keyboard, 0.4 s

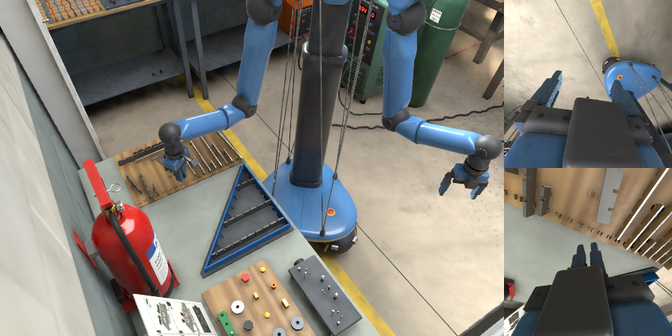R -283 1082 891, 1 100 0, 42 0 91, 13. L 694 1043 774, 0 100 0, -99 0 17, 94. Base. Camera 1154, -1 76 65, 100 2 0

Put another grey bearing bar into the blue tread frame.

R> a103 f1 s2 e24
